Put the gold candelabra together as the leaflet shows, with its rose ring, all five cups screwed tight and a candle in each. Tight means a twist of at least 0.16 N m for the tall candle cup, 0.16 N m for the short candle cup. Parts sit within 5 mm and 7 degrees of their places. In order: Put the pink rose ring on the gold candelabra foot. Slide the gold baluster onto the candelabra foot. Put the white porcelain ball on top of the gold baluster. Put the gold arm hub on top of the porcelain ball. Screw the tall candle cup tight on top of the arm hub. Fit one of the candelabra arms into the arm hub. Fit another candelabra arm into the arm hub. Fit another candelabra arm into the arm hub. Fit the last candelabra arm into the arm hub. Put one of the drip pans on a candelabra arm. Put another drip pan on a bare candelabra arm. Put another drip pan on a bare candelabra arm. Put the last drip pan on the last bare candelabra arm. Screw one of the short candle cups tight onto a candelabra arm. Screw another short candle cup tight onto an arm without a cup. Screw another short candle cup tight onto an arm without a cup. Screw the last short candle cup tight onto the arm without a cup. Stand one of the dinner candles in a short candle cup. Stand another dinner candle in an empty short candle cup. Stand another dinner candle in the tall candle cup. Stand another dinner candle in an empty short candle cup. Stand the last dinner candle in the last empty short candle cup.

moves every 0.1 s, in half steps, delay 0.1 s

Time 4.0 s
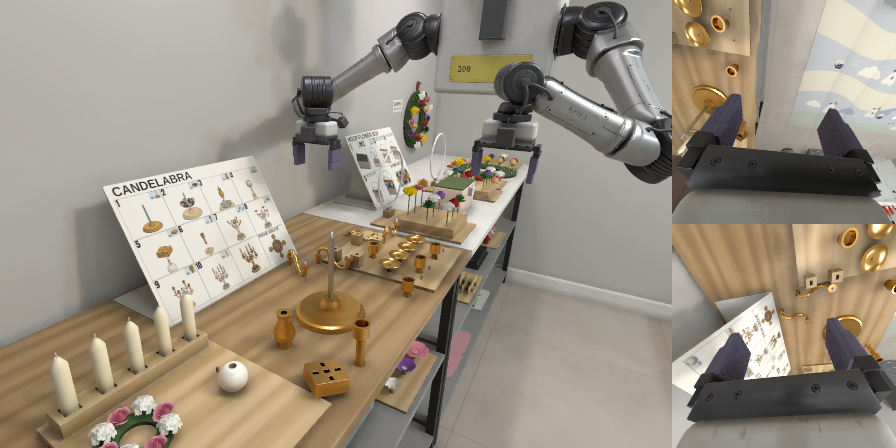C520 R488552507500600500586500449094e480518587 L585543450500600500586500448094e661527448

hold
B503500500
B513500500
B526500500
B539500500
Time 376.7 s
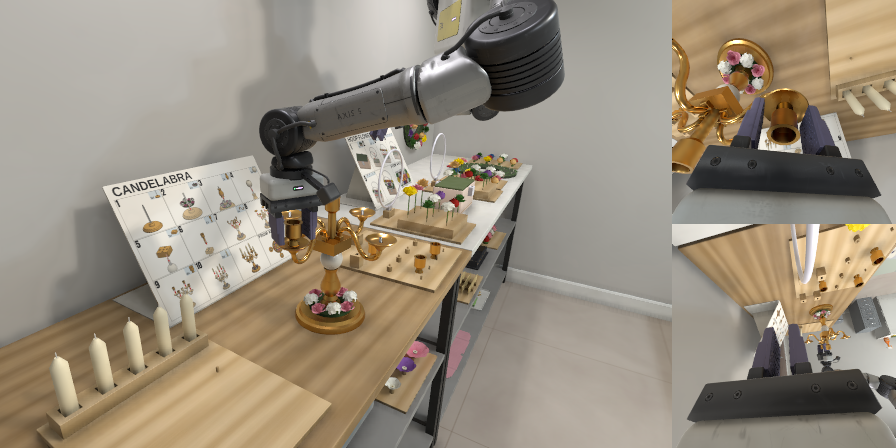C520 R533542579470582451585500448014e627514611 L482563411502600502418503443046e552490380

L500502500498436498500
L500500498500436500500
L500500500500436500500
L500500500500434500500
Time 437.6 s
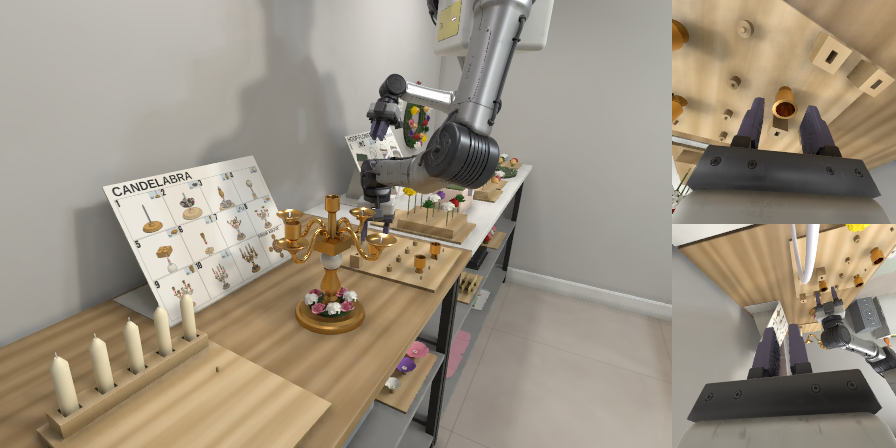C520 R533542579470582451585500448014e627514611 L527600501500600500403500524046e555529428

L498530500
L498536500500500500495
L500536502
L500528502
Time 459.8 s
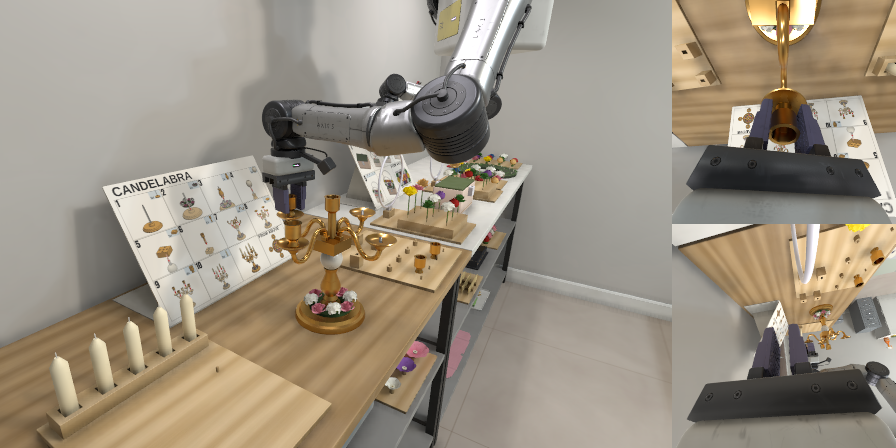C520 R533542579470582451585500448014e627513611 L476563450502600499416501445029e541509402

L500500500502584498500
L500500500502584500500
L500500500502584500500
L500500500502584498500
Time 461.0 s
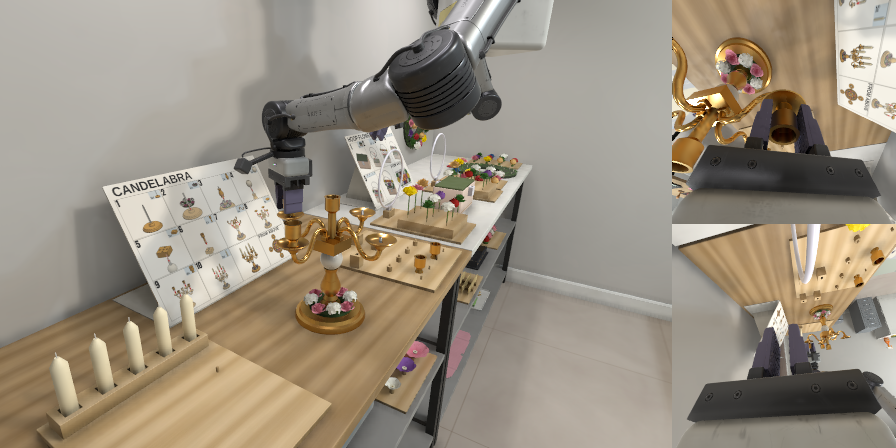C520 R533542579470582451585500448014e627513611 L476563450502600500465501594029e532496395

L500500498500584498500
L500500500500584498500
L500500500500584498500
L502500500500572500500
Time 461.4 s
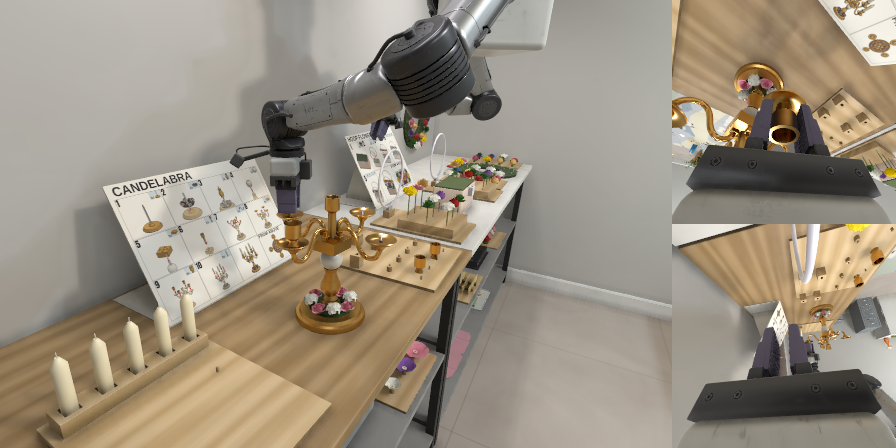C520 R533542579470582451585500448014e627513611 L476563450502600499524500597029e529493394

L500500498500542500500
hold
hold
hold
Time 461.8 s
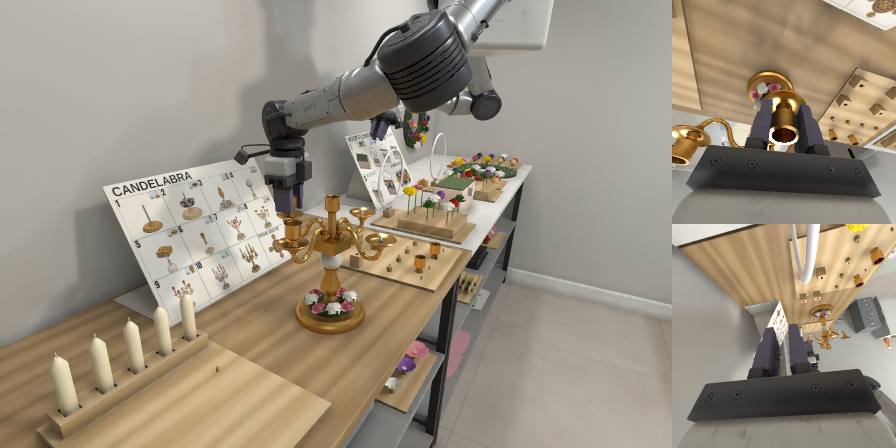C520 R533542579470582451585500448014e627513611 L476563450502600499541500591029e528491393

L500500500500500500517
hold
hold
hold
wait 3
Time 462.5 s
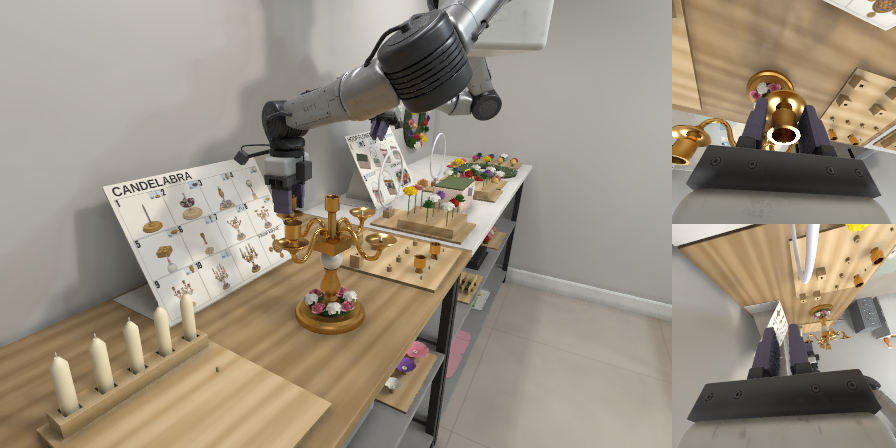C520 R533542579470582451585500448014e627513611 L476563450502600499541500591046e528492394

hold
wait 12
L500500500500490500500
L500500500500466500500
L502500500498446500500
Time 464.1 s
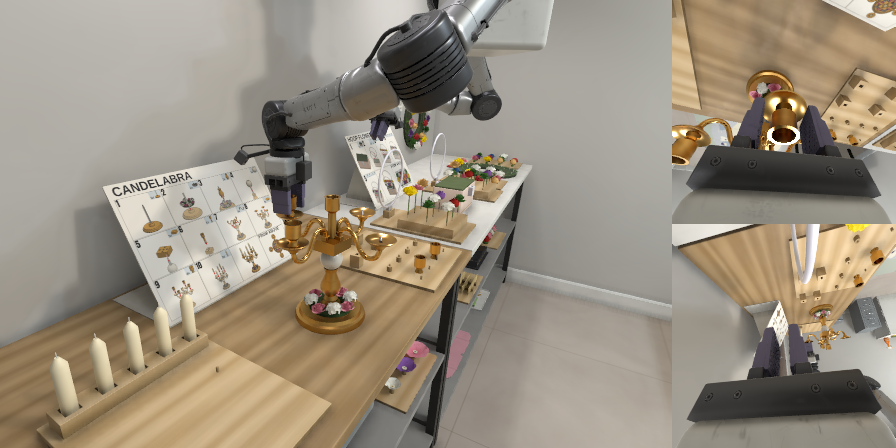C520 R533542579470582451585500448014e627513611 L476563450502600499537500593046e529492394

L502500500498436502500
L502500500498434502500
L500500500500434502500
L500500500500436500500
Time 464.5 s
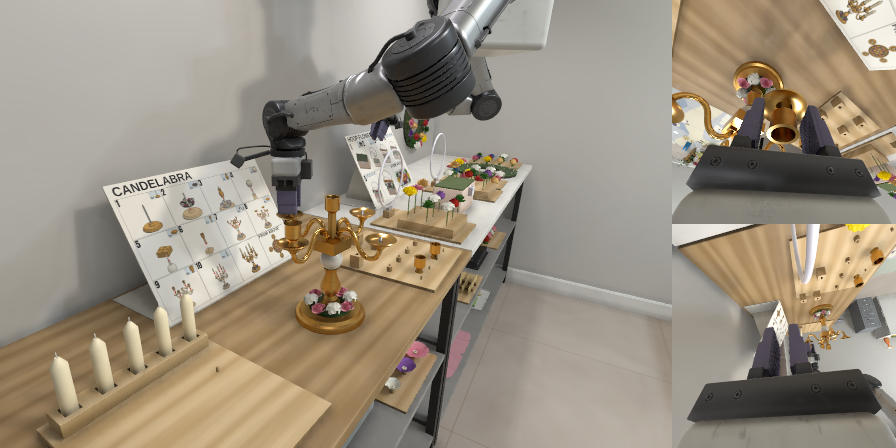C520 R533542579470582451585500448014e627513611 L476563450502600499493501600046e531495394

L500500502500436500500
L500500502498434502500
L500502500498434502500
L500500500498434500500
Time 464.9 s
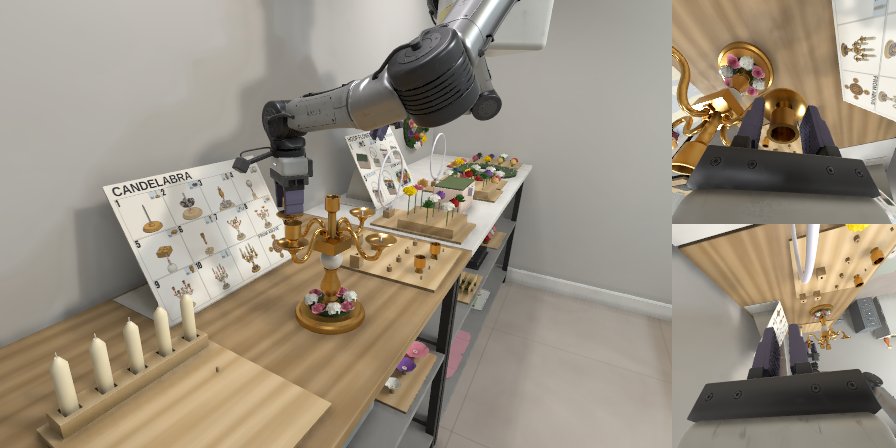C520 R533542579470582451585500448014e627513611 L476563450501600499449502586046e533498395

L500500500500436500500
L500500500498436502500
L500500500498434502500
L500500500500434500500
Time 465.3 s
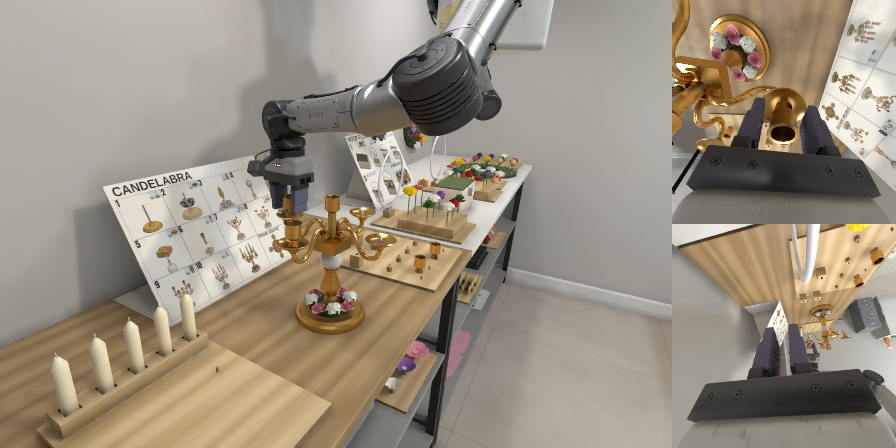C520 R533542579470582451585500448014e627513611 L476563450501600498416502554046e535501397

L500500500500436500500
L500500498498436502500
L500500500498434502500
L500500502498434500500
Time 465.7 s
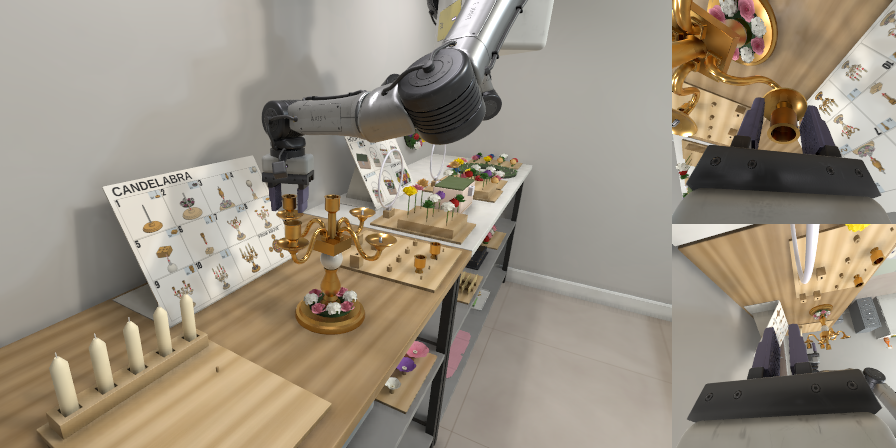C520 R533542579470582451585500448014e627513611 L476563450501600499401502511046e537504398

L500500502498434500500
L500500500500434502500
L500500500500436502500
L500502500498436500500
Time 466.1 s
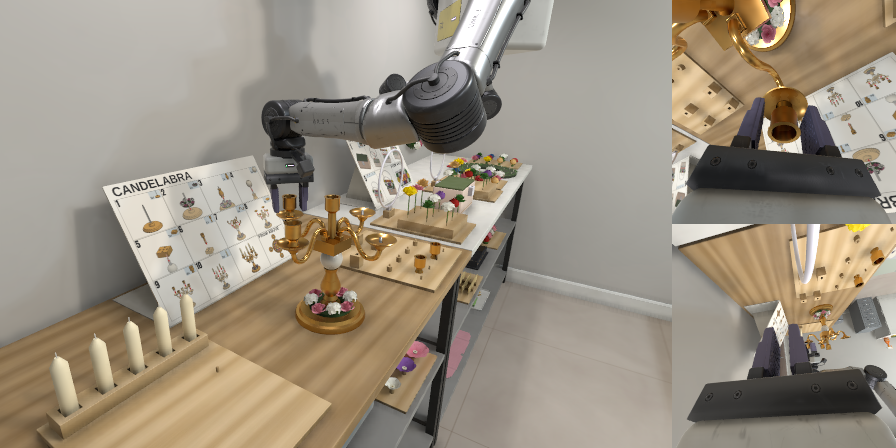C520 R533542579470582451585500448014e627513611 L476563450501600499407501464046e540507401

L500500502498434500500
L500500500498434502500
L500500500500436502500
L500500500500436500500
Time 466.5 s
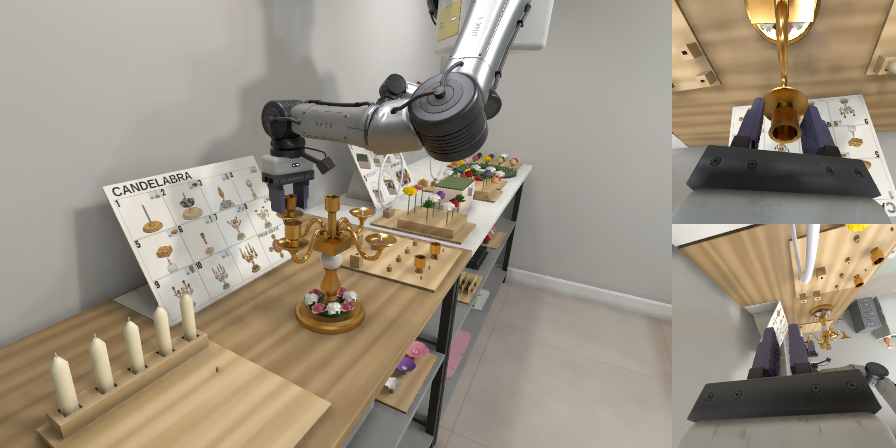C520 R533542579470582451585500448014e627513611 L476563450502600498432500426046e542511404

L500500500498444500500
L502500500498468500500
hold
L500500498
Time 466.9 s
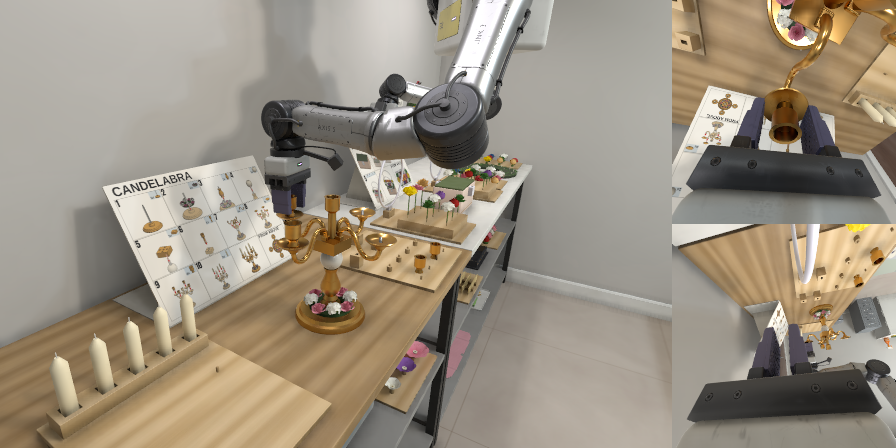C520 R533542579470582451585500448014e627513611 L476563450502600498459499409046e544514406

hold
L500500500500500500500
hold
hold
L500500500500500500496
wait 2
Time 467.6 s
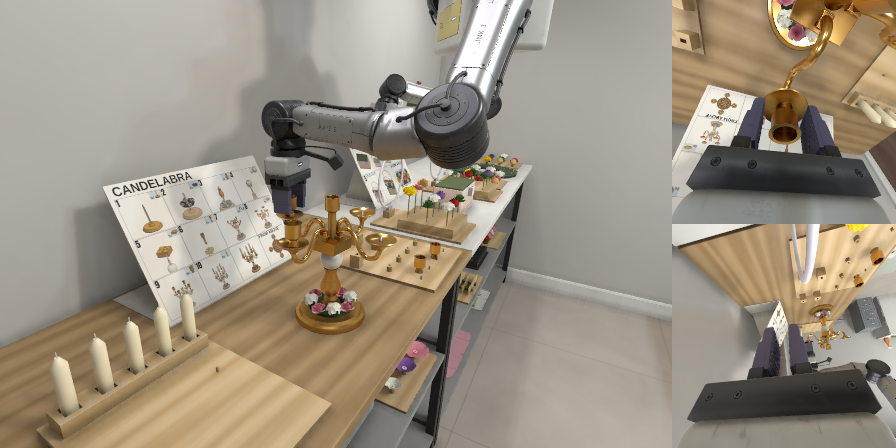C520 R533542579470582451585500448014e627513611 L476563450502600498459499409046e544514406

hold
L500500500500500500496
hold
L500500500500500500496
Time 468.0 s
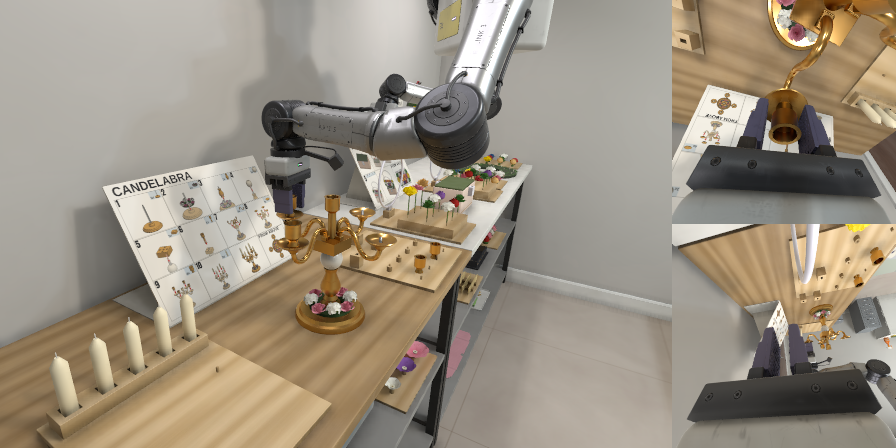C520 R533542579470582451585500448014e627513611 L476563450502600498459499409038e544514406

hold
L500500500500500500496
hold
L500500500500500500496
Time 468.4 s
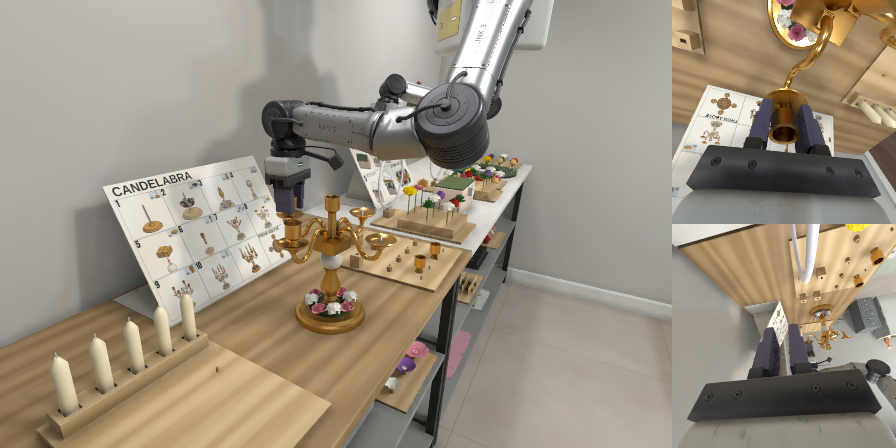C520 R533542579470582451585500448014e627513611 L476563450502600498459499409030e544514406

hold
L500500500500500500496
hold
hold
hold
L500500500500500500505
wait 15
L500500500500512500500
L500500500502544500500
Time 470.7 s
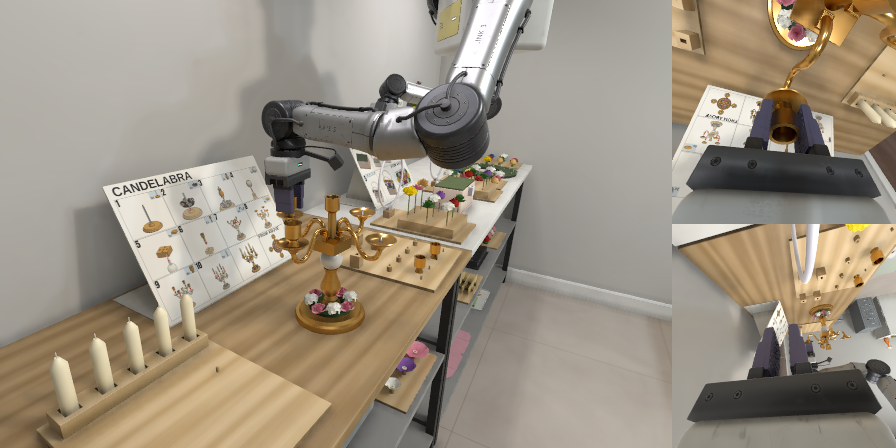C520 R533542579470582451585500448014e627513611 L476563450502600498458499409029e543513406

L498500500502570500500
L498500498502582500500
L500500500502584498500
L500500500502586498500
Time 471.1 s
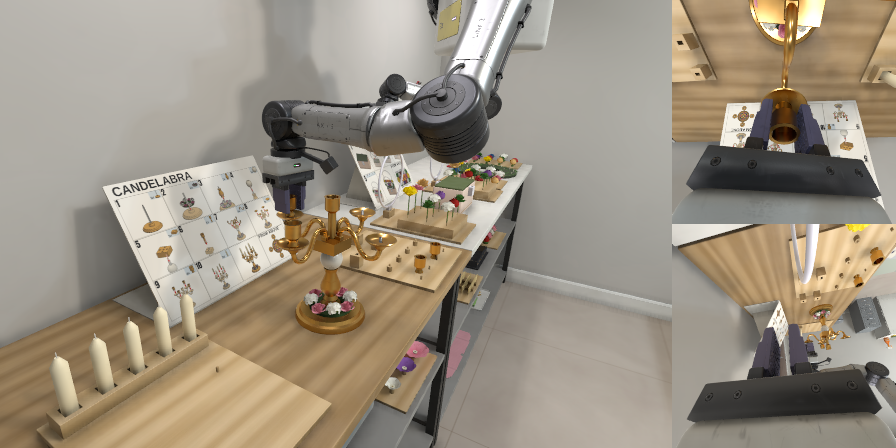C520 R533542579470582451585500448014e627513611 L476563450501600498421500439029e540509402

L500500500500584498500
L500500500500584498500
L500500500502584498500
L500500500502584498500
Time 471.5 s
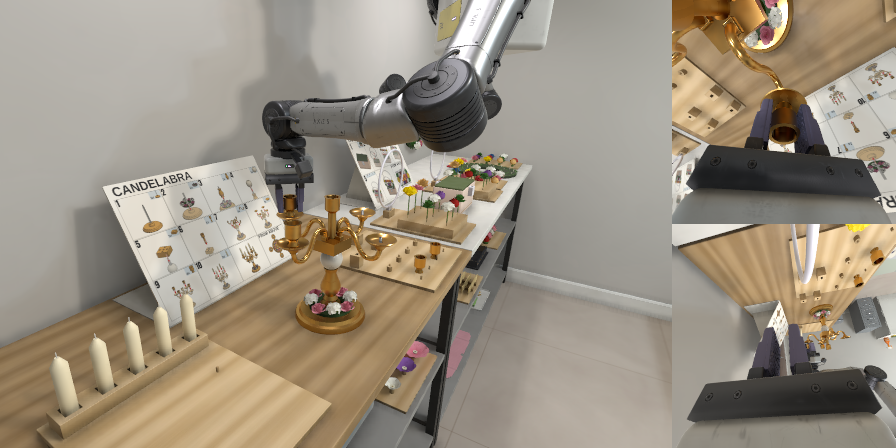C520 R533542579470582451585500448014e627513611 L476563450501600498400501494029e537504398

L500500500502584498500
L500500500500584498500
L500498500500584498500
L500498500500586498500
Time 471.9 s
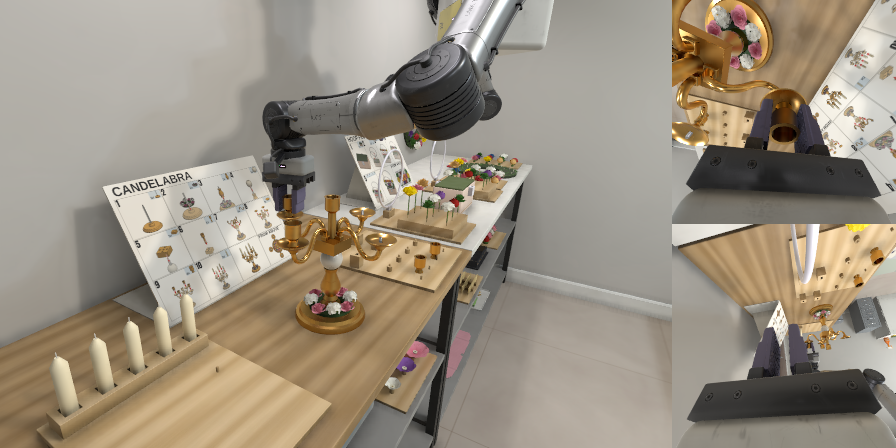C520 R533542579470582451585500448014e627513611 L476563450501600499414501551029e534499396

L500498500500586498500
L500500500500584498500
L500498498501584496500
L500498500501584496500
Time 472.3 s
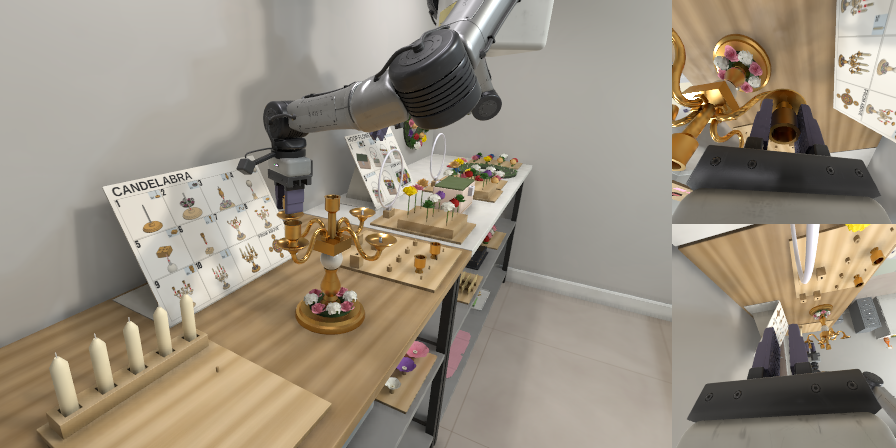C520 R533542579470582451585500448014e627513611 L476563450501600499458501591029e531495394

L500498500500584498500
L500500500500584498500
L500500500500586498500
L500500498500572498500
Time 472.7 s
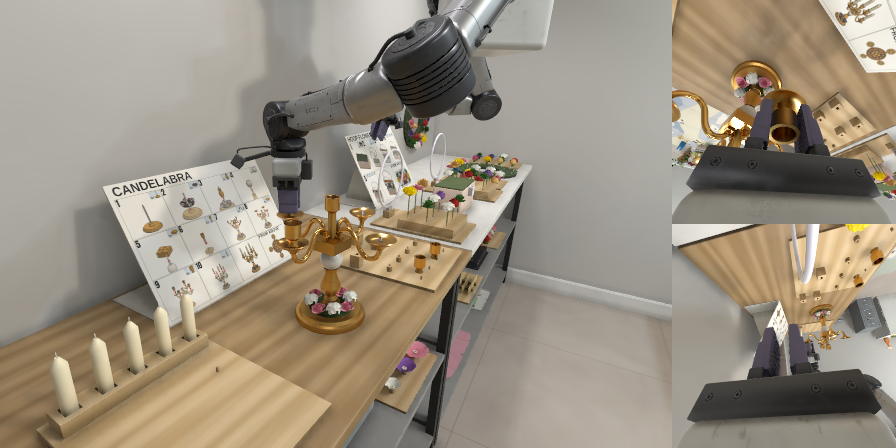C520 R533542579470582451585500448014e627513611 L476563450502600500517500599029e529492394

L500498498500542500500
hold
L500500500
hold
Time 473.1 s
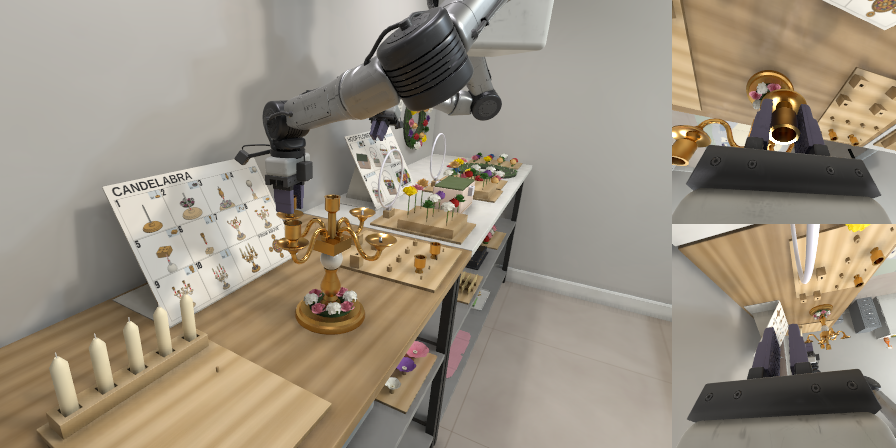C520 R533542579470582451585500448014e627513611 L476563450501600499542500591029e528491393

L500500500500500500517
hold
hold
hold
hold
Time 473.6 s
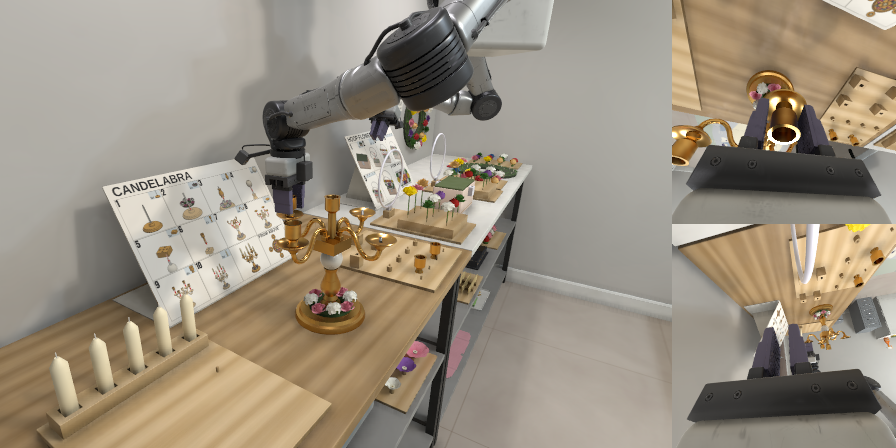C520 R533542579470582451585500448014e627513611 L476563450501600499542500591045e528491393

hold
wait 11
L500500500500490500500
L500500500500466500500
L500500500500446500500
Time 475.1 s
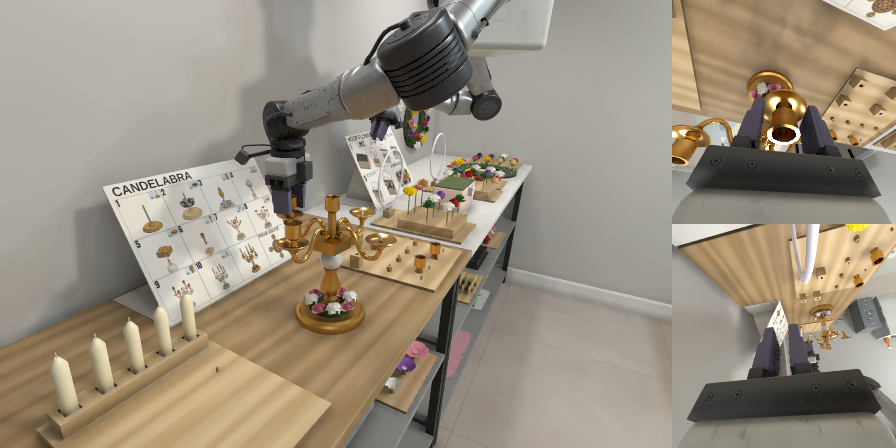C520 R533542579470582451585500448014e627513611 L476563450501600499537500593046e528491393

L500500500498436502500
L500500500498434502500
L500500502498434502500
L500500502500434500500
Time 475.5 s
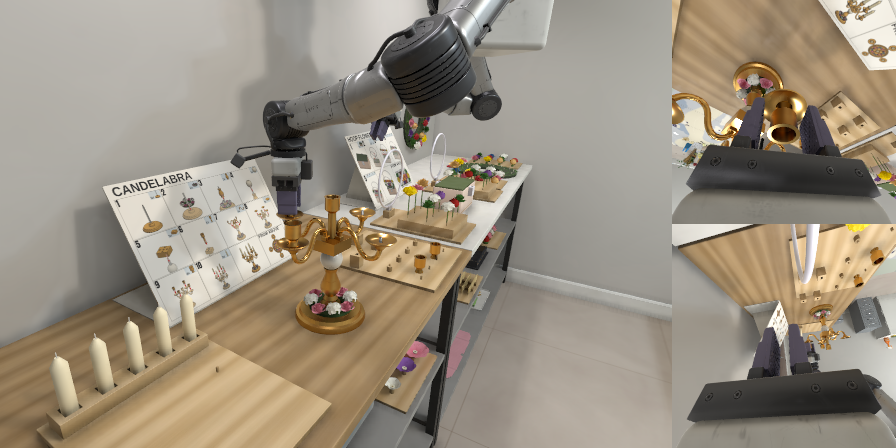C520 R533542579470582451585500448014e627513611 L476563450501600499493501600046e530494394

L502500500500436500500
L500500498498436500500
L500500500498434502500
L500500502498434502500
